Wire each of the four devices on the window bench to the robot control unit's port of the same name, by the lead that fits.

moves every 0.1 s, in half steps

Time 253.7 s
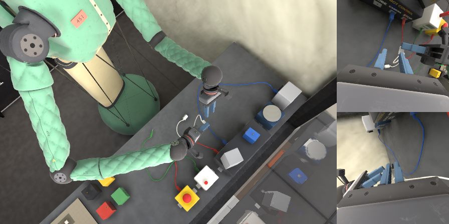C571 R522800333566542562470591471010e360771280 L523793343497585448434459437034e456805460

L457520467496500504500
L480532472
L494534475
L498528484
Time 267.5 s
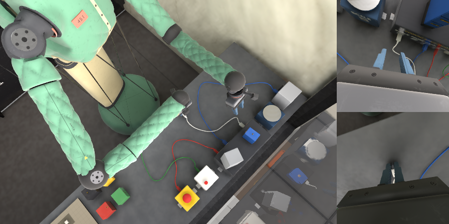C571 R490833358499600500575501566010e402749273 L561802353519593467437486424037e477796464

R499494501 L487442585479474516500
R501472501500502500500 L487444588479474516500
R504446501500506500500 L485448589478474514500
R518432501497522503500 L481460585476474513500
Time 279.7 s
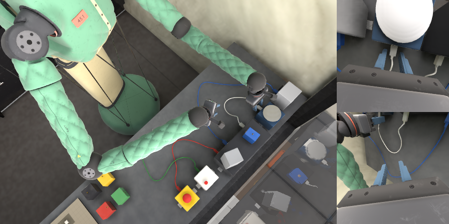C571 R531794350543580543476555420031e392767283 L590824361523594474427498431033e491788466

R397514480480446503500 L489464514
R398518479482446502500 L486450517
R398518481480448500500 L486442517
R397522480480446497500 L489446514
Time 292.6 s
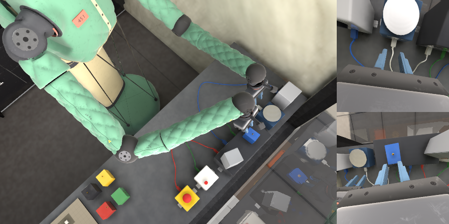C571 R567782321526594479438500422027e433756299 L587811365523594474427498431033e491788471

R536482463
R518488481
hold
hold
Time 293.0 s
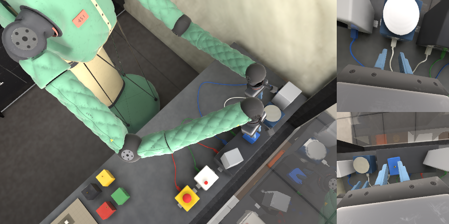C571 R573780316527594479439500421027e436753299 L587811365523594474427498431033e491788471

hold
R499498501
R499510499500502500540
R497530497500510500540
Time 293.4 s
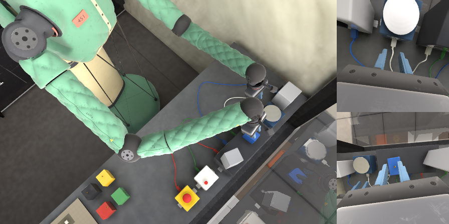C571 R573781316527594479438500421027e436753300 L587811365523594474427498431033e491788471

R496548496500514500540e507512518
R497552497500508500540
R499550499500504500519
R497546503
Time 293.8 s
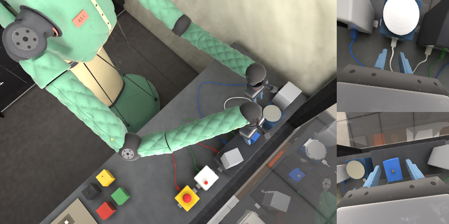C571 R573792315525594477433500425069e435757302 L587811365523594474427498431033e491788471

R496532504
hold
hold
hold
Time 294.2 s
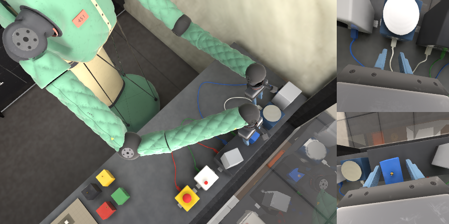C571 R572796315525594477433500426069e434758303 L587811365523594474427498431033e491788471

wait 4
R499496501499500499460
R499496501499500499460
R497496500500500500460
R497496500500500500460
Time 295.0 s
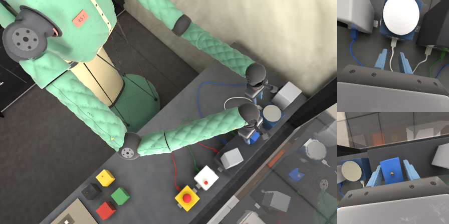C571 R572796315525594477433500426046e434758303 L587811365523594474427498431033e491788471

R499496501500500500460
R497496503500500500490
R497496503500500500490
R499496501500500500490
R499496501
hold
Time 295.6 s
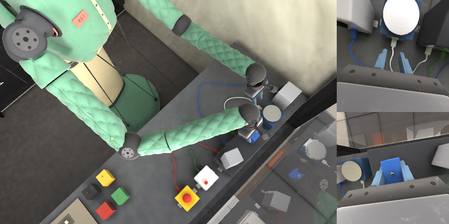C571 R572796315525594477433500426039e434758303 L587811365523594474427498431033e491788471

R492488503
R483474506
R462468510
R437476519501498499500
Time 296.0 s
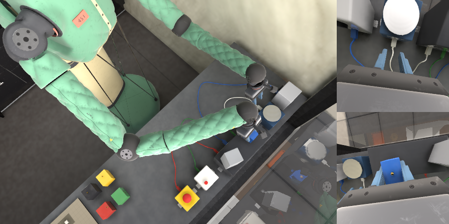C571 R569793316525594477433500426039e432759301 L587811365523594474427498431033e491788471

R413488526e447522474
R403496531500498500500e442524474
R399498532499498501500e442524477
R400500534501496501500e440524481
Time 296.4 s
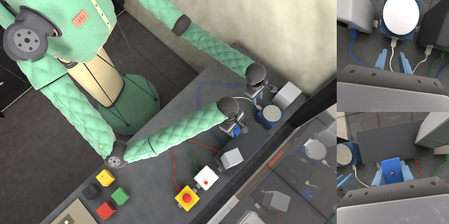C571 R550791322527594477435500424039e418764294 L587811365523594474427498431033e491788471

R400500534e439522482
R399502532501498501500e439520482
R400502531499498501500
R397500531
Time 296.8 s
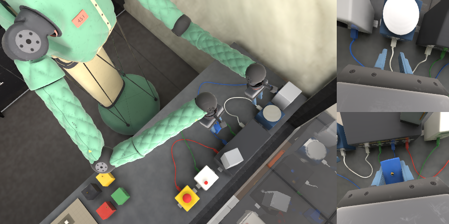C571 R530792328527594478436500423039e403769289 L587811365523594474427498431033e491788471

R403510531501498501500
R415530529501498501500
R439558522
R468582513e465522507
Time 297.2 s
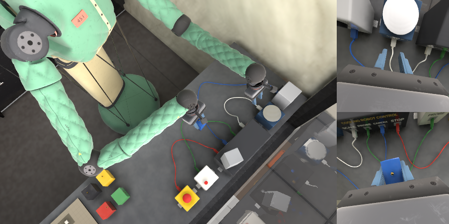C571 R512798333527594479437500422039e388773288 L587811365523594474427498431033e491788470

R492588506e482518513
R497584503e487520516
R499570504e490518516
R497550503
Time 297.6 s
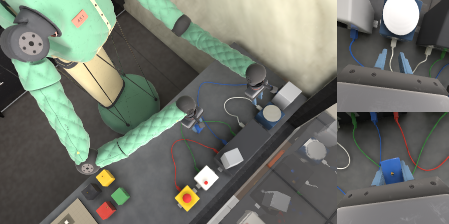C571 R511816333526594479437500422039e384777290 L587811365523594474427498431033e491788470

R497530503
R499512501
hold
hold
hold
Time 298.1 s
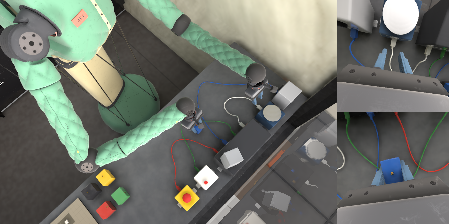C571 R511821333527594479437500422039e383778291 L587811365523594474427498431033e491788470

hold
R499496504
R500496506
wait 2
R499496501
hold
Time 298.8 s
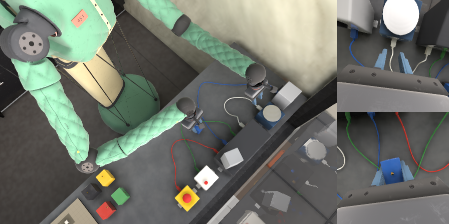C571 R511821334527594479437500422039e383778291 L587811365523594474427498431033e491788470

R499500501
R500506503
R500512503
R499512504
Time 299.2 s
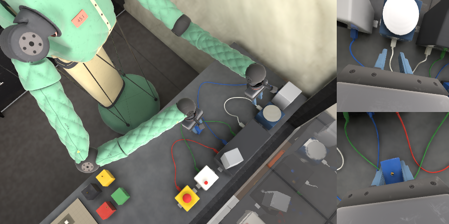C571 R512823334527594479437500422039e383779291 L587811365523594474427498431033e491788470

R497510503
hold
R499500501
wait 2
R499496501
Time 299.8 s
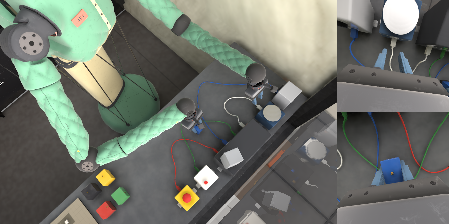C571 R511824334527594479437500422039e383779292 L587811365523594474427498431033e491788470

hold
hold
hold
R499496504500500500524 L490480485499504499540
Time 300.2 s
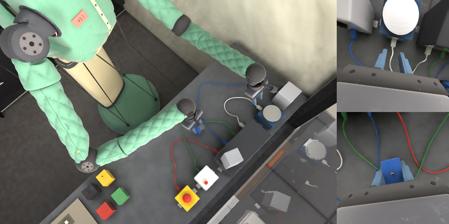C571 R511824334527594479437500422039e383779292 L587811365523594474427498431033e491788470

L480462463499506499540
R499498501 L468442444500508500540
R499494501 L460432433500510500540
R492476506 L455426426500512500540
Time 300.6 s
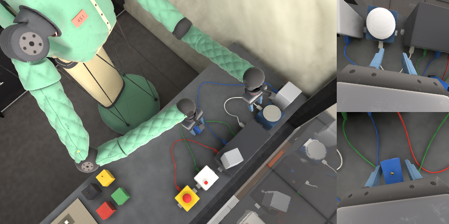C571 R511823334526594479437500422063e383779292 L580799352521594472423499436058e492786463

R483452509 L457428427500512500540
R469430506 L455430426500512500521
R455420501499498499500 L455432423499512501500
R438430478500496500500e463468458 L454434421499512501500
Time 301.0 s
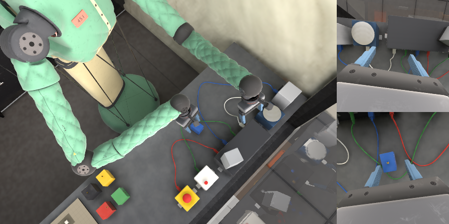C571 R504809334528594479438501422063e380777288 L571785336518594470418498443090e494780452

R426444456500494500500e439458446 L452432417500512500500
R420456441499494501500e426454444 L452436417500512500500
R419458440499494501500e420450447 L454436416499512499500
R419460440500494500500e417444450 L454440416499512499500
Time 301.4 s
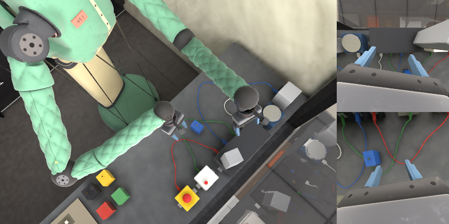C571 R488800322528594480441500419063e364767277 L562773318516594469413499450090e495773438

R417462439 L452444414500512500500
R419468440500496500500 L454446416499512501500
R419470440499494501500 L454450416499512501500
R419472440500494503500 L457454418499510499500
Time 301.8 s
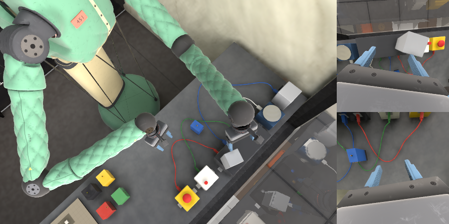C571 R470794309529594481444500417063e343753267 L552762299513594467409498458090e494764423

R419472440501494501500 L460458424499510499500
R423474444500494500500 L468468441500508500500
R426478450 L475472456500506500500
R440482461500496500500 L486484480
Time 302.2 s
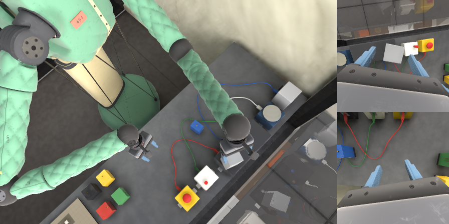C571 R455790297529594482447500415063e324733260 L546757287512594467407499463090e492756412

R456484471
R479488485
L501498504
hold
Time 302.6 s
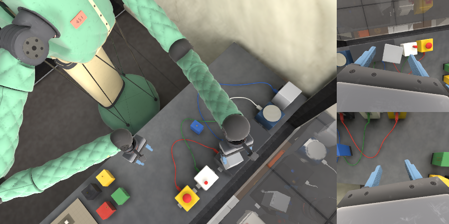C571 R451788294530594483448500415063e317724259 L546757287512594467407498463090e492755412

hold
hold
R497498503
R496498504
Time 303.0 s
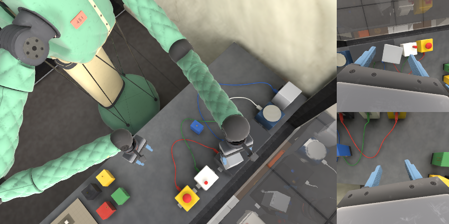C571 R450789293529594483448500415063e317724259 L546757286512594467407499463090e492755412

L499494507
R499498504
hold
hold
hold
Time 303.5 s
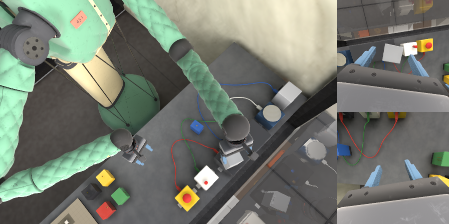C571 R450789294529594483448500415063e317724259 L546756287512594467407498463090e492756412

L496514499
L494534497499498501500
L494546497
L497548500499498499500
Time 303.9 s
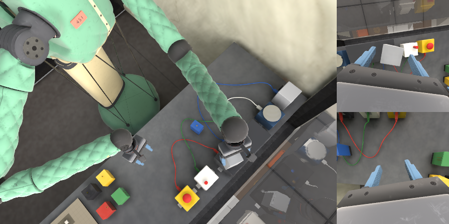C571 R450789294529594483448500415063e317724259 L545763286512594466408498462090e491758412

L497552503
L497550503
L500542503
L500534503
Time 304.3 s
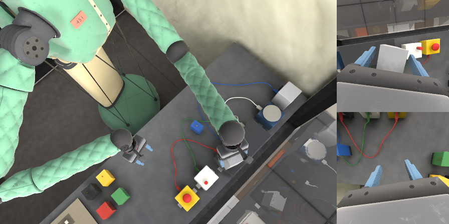C571 R450789294529594483448500415063e317724259 L545773286512593466408498461090e488762414

L499520504
L497504503
hold
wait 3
L500496503
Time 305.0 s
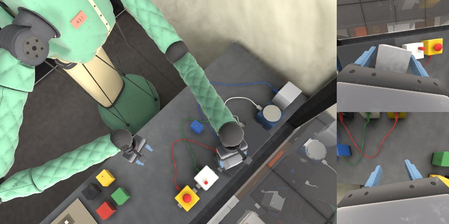C571 R450789294529594483448500415063e317724259 L545777286512593466408498461090e488763415

hold
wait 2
L500496503500500500460
L500496503500500500460
L497496503500500500460
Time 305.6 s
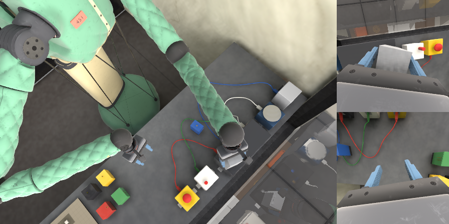C571 R450789294529594483448500415063e317724259 L545776286512593467408498461069e488763414

L497496503500500500460
L499496504500500500460
L500496503500500500490
L500496503500500500490
L499496504500500500490
